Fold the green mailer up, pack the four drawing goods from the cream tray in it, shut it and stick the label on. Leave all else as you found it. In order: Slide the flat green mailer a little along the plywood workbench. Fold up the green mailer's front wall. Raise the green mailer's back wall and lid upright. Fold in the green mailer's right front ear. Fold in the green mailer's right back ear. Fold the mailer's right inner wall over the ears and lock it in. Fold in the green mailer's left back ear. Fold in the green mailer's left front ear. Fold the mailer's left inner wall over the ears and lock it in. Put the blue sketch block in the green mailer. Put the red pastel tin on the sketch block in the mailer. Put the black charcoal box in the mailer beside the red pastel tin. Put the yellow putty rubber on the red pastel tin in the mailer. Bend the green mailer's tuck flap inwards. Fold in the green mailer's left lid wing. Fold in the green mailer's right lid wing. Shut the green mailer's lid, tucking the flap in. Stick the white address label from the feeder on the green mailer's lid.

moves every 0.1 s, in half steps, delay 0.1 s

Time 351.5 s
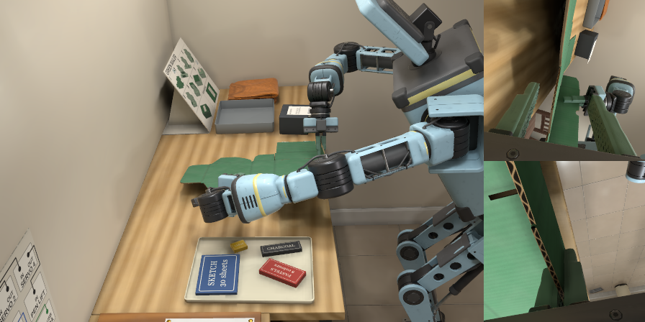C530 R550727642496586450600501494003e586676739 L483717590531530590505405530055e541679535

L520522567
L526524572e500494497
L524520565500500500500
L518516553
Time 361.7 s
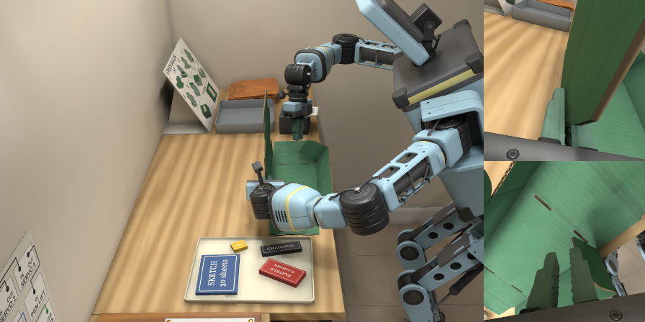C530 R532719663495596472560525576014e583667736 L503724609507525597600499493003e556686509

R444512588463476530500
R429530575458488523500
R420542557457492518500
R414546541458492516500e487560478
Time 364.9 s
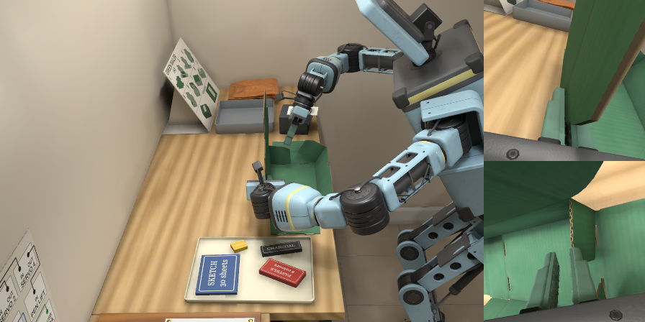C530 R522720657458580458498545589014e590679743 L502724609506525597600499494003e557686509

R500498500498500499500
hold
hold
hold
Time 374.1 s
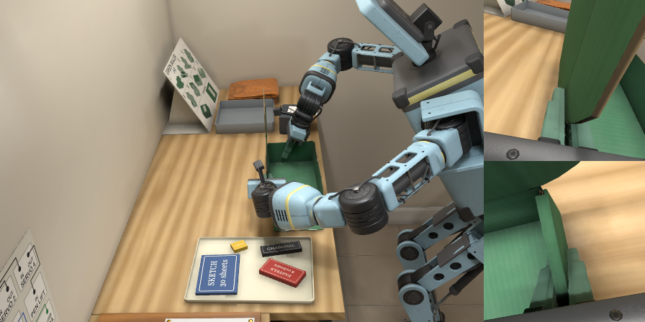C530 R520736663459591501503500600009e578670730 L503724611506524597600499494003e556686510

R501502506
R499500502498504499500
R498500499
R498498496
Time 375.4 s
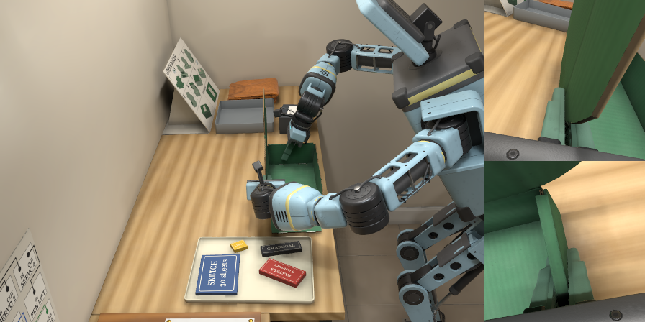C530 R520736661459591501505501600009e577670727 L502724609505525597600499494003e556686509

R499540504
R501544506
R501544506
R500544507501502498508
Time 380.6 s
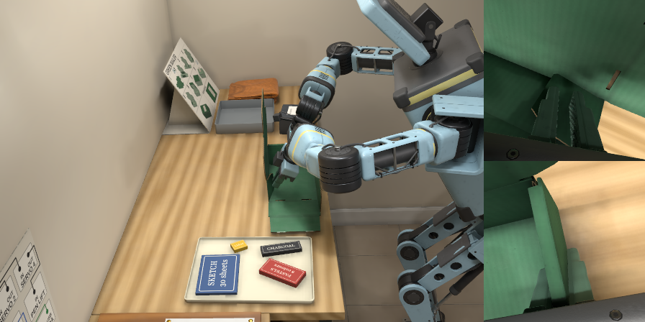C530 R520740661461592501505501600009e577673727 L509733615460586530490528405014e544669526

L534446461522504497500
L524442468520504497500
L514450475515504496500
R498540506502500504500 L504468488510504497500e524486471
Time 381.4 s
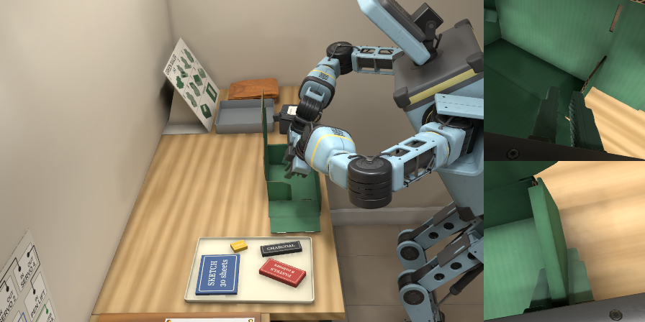C530 R520740661461592501505501600009e577673727 L517719606463580547488545412014e557666506

hold
hold
L493504502
L492504504
hold
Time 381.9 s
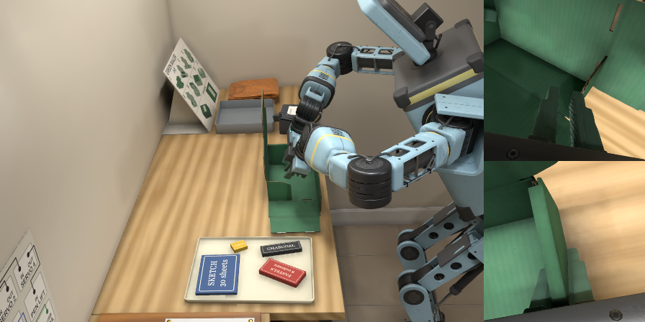C530 R520740661461592501505501600009e577673727 L517719606463581547488545412014e557666506

hold
hold
L516504489494500488500
L541504476488502473500
L567502460478506459500
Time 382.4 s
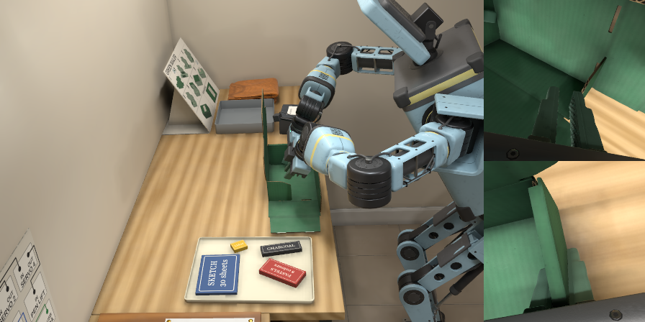C530 R520740661461592501505501600009e577673727 L518719605466582545489544411014e557665506

L588502449472508447500
Re502520501 L600498443470510440500e505480496
L598500446472510444500e501486498
L569526461478506469500e500500497
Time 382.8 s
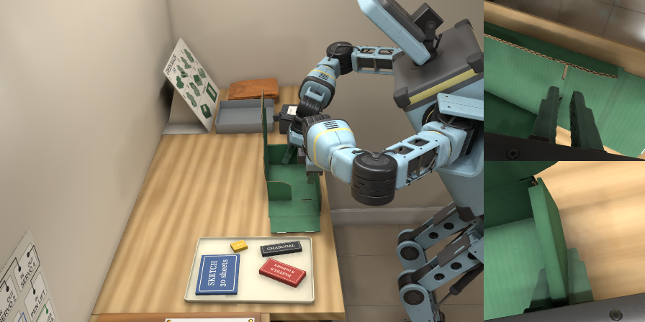C530 R520740661461592501505501600009e577673727 L537719595500595530498530405014e559662504

L538556479488502496500
L519576492495502514500
L501578498499500522500
L472560501501500516500
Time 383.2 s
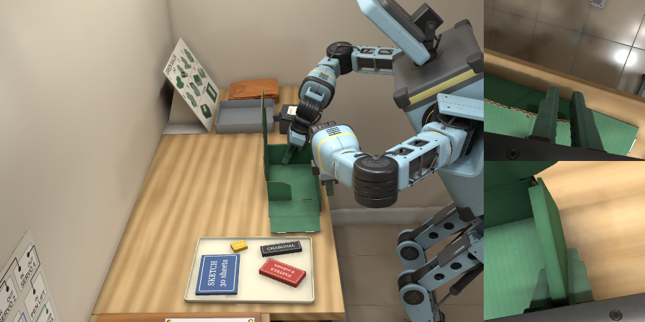C530 R520740661461592501505501600009e577673727 L548729590509597521497521402014e560665503

L444536501502500507500
L429516505e486498515
L428506513
L432502531
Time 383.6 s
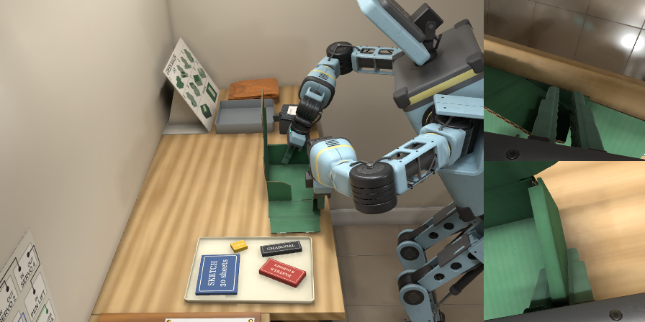C530 R520740661461592501505501600009e577673727 L539738589502598521496521402014e558668505

L442502547
L459502562
L476502569500500497500
L497502570498500496500e464494561
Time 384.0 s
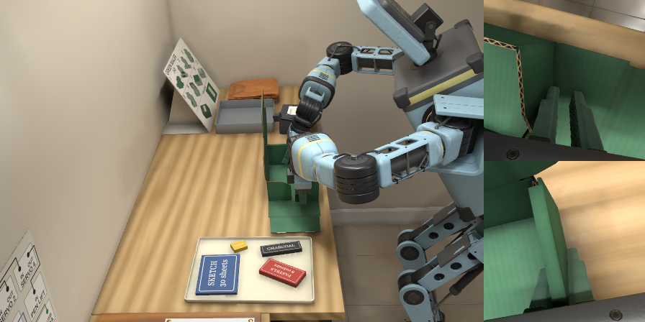C530 R520740661461592501505501600009e577673727 L527738598502598521496521402014e550668515

L517502568499500494500e471494556
L537500558
L549502544501498496500
L538502526
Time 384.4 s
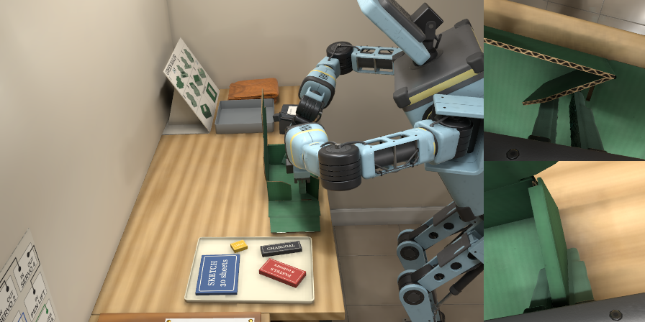C530 R520740661461592501505501600009e577673727 L531738612505598520496521402014e544667527

L517502510
L497498500
L482492491
L463484480499500502500
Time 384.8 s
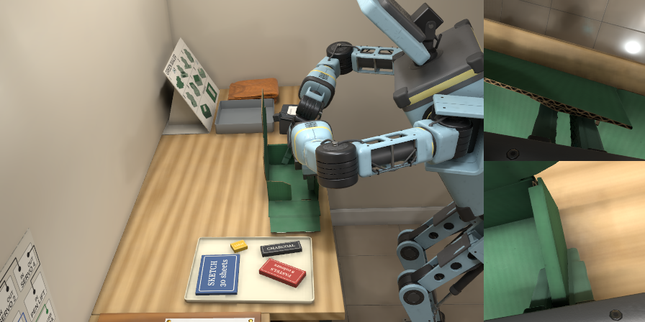C530 R520740661461592501505501600009e577673727 L536737616506598521497521402014e543667529

L450472470500500503500
L455450466500500503500
L471434466e517466470
L480438473499502502500
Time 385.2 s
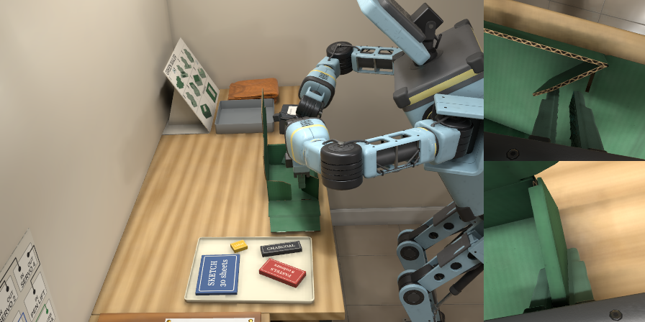C530 R520740661461592501505501600009e577673727 L528730610504598521497521402014e545664524

L486454482
L493478492500500500500
hold
hold
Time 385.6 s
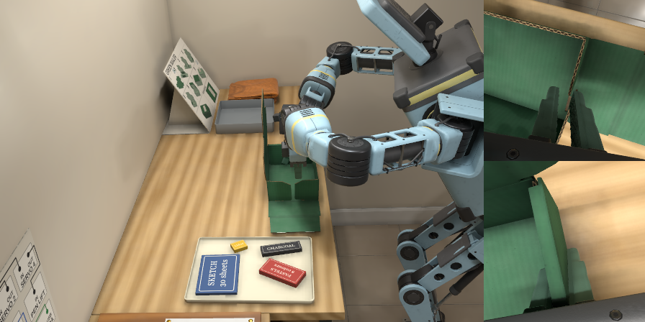C530 R520740661461592501505501600009e577673727 L526720605503598521496521402014e548660520

hold
hold
hold
hold
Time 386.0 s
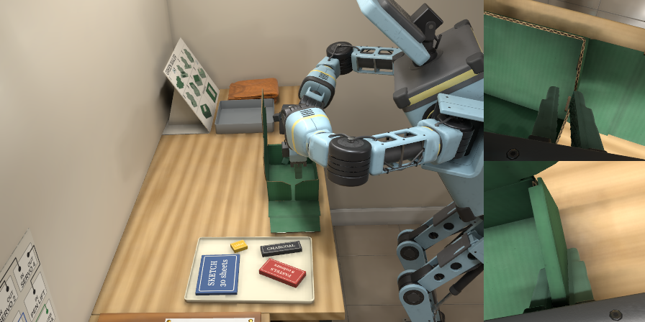C530 R520740661461592501505501600009e577673727 L526720605503598521496521402014e548660520

R498538506 L491496478505500506540
R498534506 L489490452512502514540
R498530506 L485482424519502522540
R498526503 L483476405522500527540
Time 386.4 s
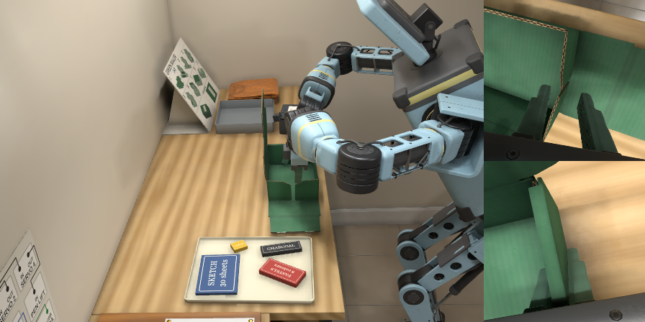C530 R520740661461592501505501600009e577673727 L525718598496596527494527404038e552660513

R498520503 L481480396529492522531e617524387
R498516503 L476488395533484512500e623526402
R498512503 L473496395536478505500
R499508502499500504500 L472502397538474499500
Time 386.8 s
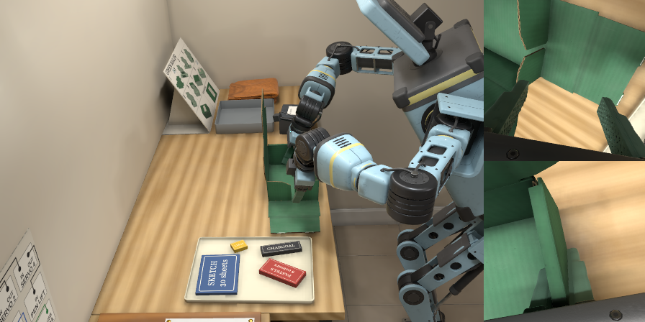C530 R520740661461592501505501600009e577673727 L520714575480586546496546411076e576666490

R499504502495500504500 L471510408532476497500
R499502502489500504500 L473516425526484499500
R498502503482500504500 L480526447518494503500
R498502503476498505500 L483534462510500503500
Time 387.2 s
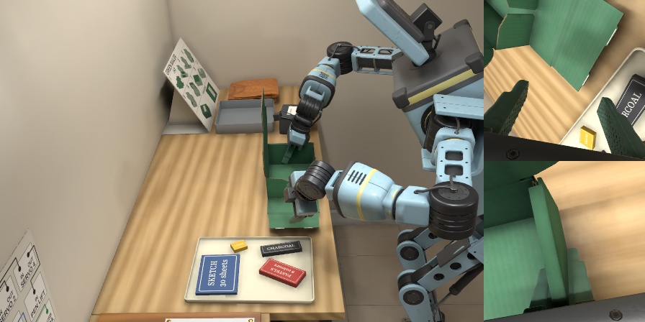C530 R520740661460592497506506600009e578673729 L515717556472574561508565425076e595670481

R499502502475498504500 L485534476508502503500
R500502503475500504500 L488532486505504504500
R500502503474500505500 L494528501
R500502503474500505500 L498522516
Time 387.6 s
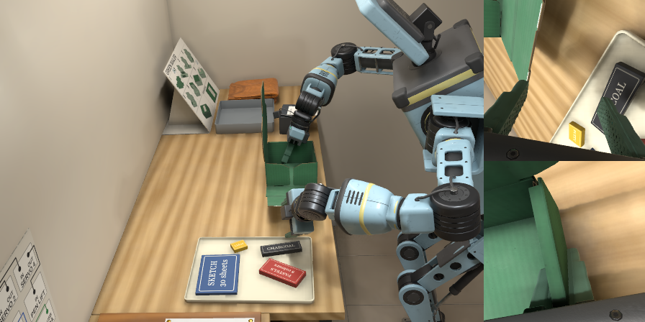C530 R520740662459589480506524597009e583677736 L513724551472570565505569428076e597671481

R500504503478498503500 L502516524
R500504500485498504500 L501516528
R500502500493500502500 L503510540
L504504548
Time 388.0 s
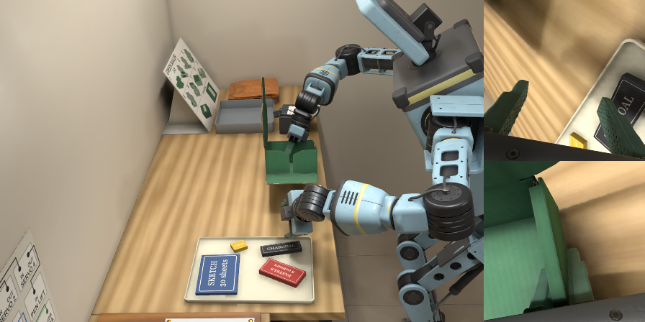C530 R520740663458585468505538592009e588680741 L513727557472570565505569428076e594671482

L503500542
L502500531
L501500518
hold
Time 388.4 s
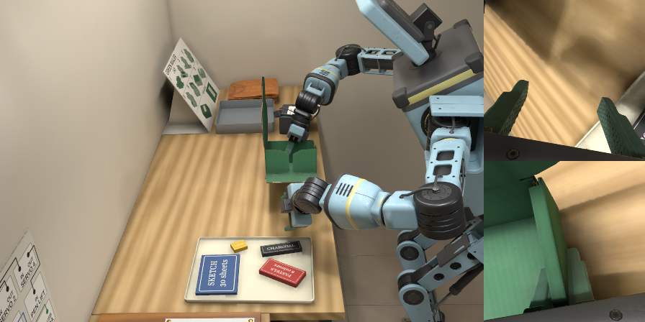C530 R520740663458585468506538592009e589680742 L513727565472571565505569428076e590671483

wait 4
L501500498
L502498497
hold
L500500500
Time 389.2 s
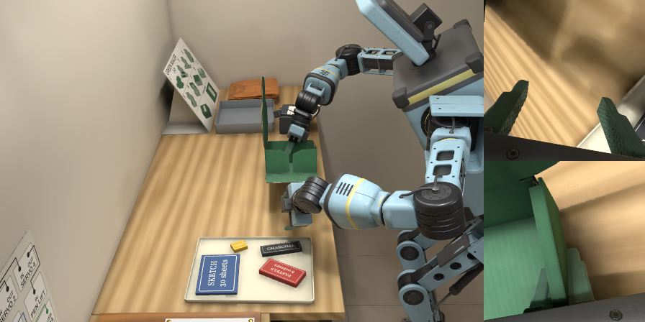C530 R520740663458585468506538592009e589680742 L513727565472570565505569428076e590671483

hold
hold
R500502497502498501500 L500496500
R500502497506498502500 L502490501
R500502497512500501500 L502482501
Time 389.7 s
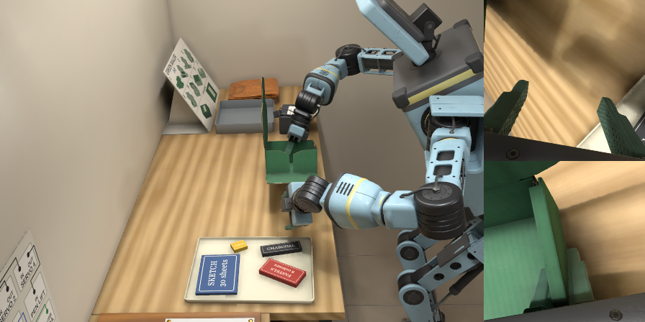C530 R520740662459585468505537593009e589680741 L514726565472570565505569428076e590671483

R500502497517500500500 L502478501
R500502497520500500500 L500478507498502503500
R500502497522500501500 L499482514495506506500
R500502497524500501500e473478470 L499486522493508510500
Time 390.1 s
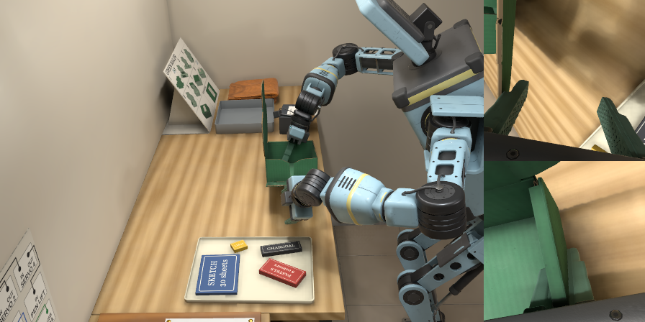C530 R520740662459589479505525597009e585678738 L514722566471571565503568427076e590671483

R498504496527500500500 L495492526490510513500
R498504496524500501500 L495496534488512513500
R500506497522500501500 L494498538488514513500e465492514
R498514499516500502500 L494492541486516515500e464490518
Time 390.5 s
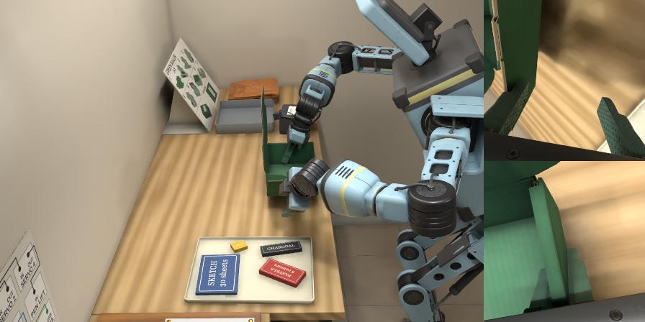C530 R520740662460592495505507600009e579674731 L513720572470573561491562422076e586670485

R498522499510500503500 L495484544485516516500e461484518
R499530502 L497480548485512514500e460484523
R498536503 L497480550484508511500
R498540503502500504500 L499484552486502505500
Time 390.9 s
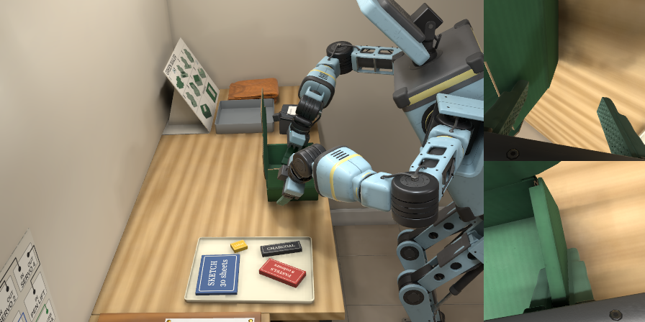C530 R520740661461592501505501600009e577673727 L512716582468576556476551417076e578667489

L499488554489498502500
L501494556489496502500
L501500556487494500500
L502510554486494499500
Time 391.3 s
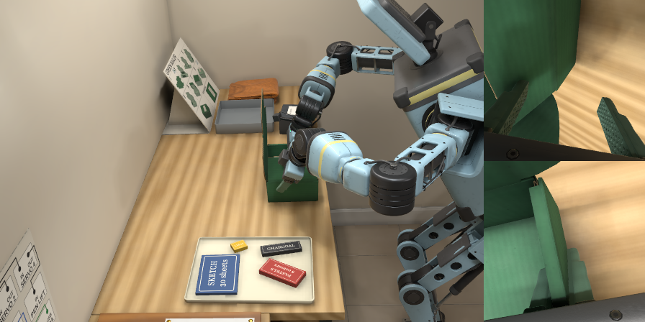C530 R520740661461592502505500600009e577672727 L513714594466580548477543413076e567664497

L502520551484494501500
L501532546482492501500
L502540541478492499500e448488566
L501550528476490499500e454488568
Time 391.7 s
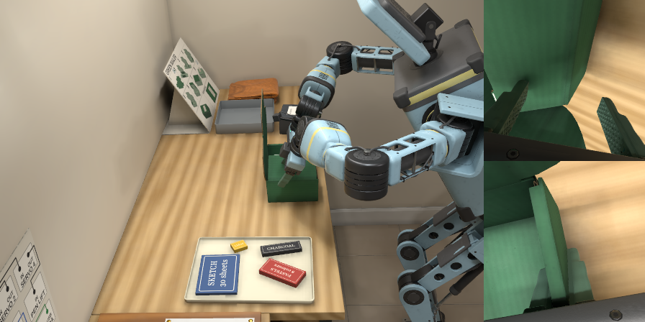C530 R520740661461592502505500600009e577672727 L514718604462586536482531407076e556662508

L501556518474488501500e459496564
L500560503472488501500e464510561
L500562490470488500500e471512556
L499552482476490499500
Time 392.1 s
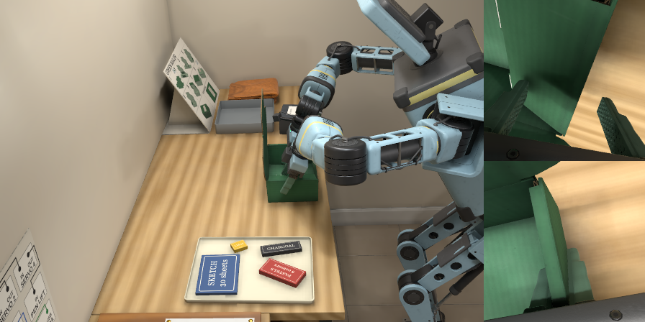C530 R520740661461592502505500600009e577673727 L515730607459590515491512401076e546661522

L497538480481492498500
L499526484488496499500
hold
L497504498497500500500
